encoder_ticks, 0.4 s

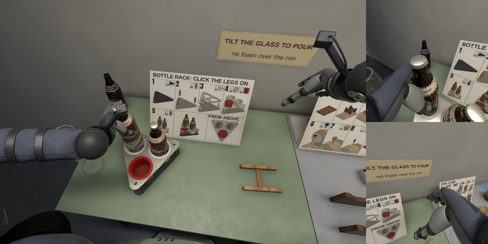R joints 56 61 -49 128 43 -89 101, 530 -249 1234, 27 34 -90, 78 -63 0, 89, tips 15 -6 125, 21 97 127, 4 100 126, -12 100 121, -27 97 106. L joints 54 70 -92 136 6 -77 144, 447 259 1072, 41 -34 -85, -64 -77 0, 58, tips 15 -11 124, 21 -83 125, 4 -87 125, -13 -82 121, -28 -81 109. Torso joints 898. Base. Head 9 54. Camera 124 12 1599, 57 9 -81, 15 -99 0
2689,2743,1487,3500,2543,1034,3201,89,15,-6,125,21,97,127,4,100,126,-12,100,121,-27,97,106,2665,2841,1001,3594,2115,1169,3692,58,15,-11,124,21,-83,125,4,-87,125,-13,-82,121,-28,-81,109,898,0,0,2048,2149,2667

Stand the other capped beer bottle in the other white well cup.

2688,2745,1487,3502,2543,1035,3202,89,15,-6,125,21,102,125,4,100,126,-12,100,121,-28,100,105,2664,2818,1000,3575,2132,1150,3671,44,18,-43,117,20,-65,122,5,-76,123,-12,-78,122,-28,-81,109,898,0,0,2048,2148,2667
